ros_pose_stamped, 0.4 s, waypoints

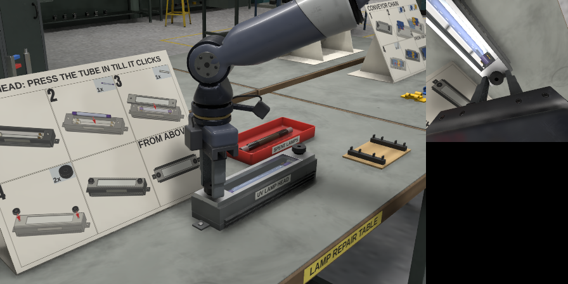R 605 -77 923, 0 0 -100, -46 89 0, 39. Base. Camera 548 700 1316, 7 -93 -37, -100 -7 0
pose: {position: {x: 0.6047, y: -0.0766, z: 0.9228}, orientation: {x: -0.235, y: 0.972, z: -0.001, w: 0.001}}
gripper: {position: 0.0391}
base: {forward: 0.0000, left: 0.0000, turn_left: 0.000}

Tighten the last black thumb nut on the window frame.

pose: {position: {x: 0.6048, y: -0.0765, z: 0.9223}, orientation: {x: -0.622, y: 0.783, z: 0.000, w: 0.000}}
base: {forward: 0.0001, left: 0.0000, turn_left: 0.000}
